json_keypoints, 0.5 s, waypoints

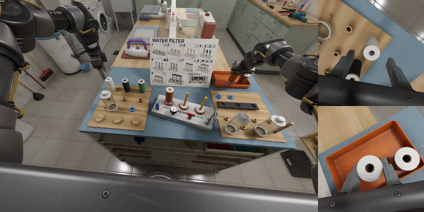R 804 -455 976, 55 -15 -82, -26 -97 0, 40. L 654 377 1033, 0 0 -100, 94 35 0, 66. Camera 124 6 1462, 59 5 -80, 9 -100 0
{"right": {"points": [737.6, -436.9, 1074.4, 812.1, -425.8, 976.2, 796.3, -484.0, 976.2]}, "left": {"points": [654.1, 377.0, 1152.5, 694.5, 392.0, 1032.6, 614.1, 362.3, 1032.4]}}

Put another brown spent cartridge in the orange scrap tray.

{"right": {"points": [738.0, -436.3, 1069.9, 810.8, -430.0, 971.4, 797.8, -478.7, 971.6]}, "left": {"points": [653.1, 376.2, 1152.2, 694.2, 391.4, 1032.6, 613.6, 362.3, 1031.8]}}
